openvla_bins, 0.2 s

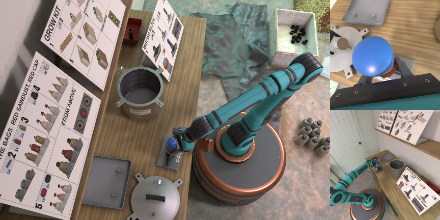R 30 187 1546, -62 50 61, -27 -86 43, 57. Base. Camera 1546, 2 -45 -89

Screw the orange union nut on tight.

129 131 130 127 142 156 107 128 128 128
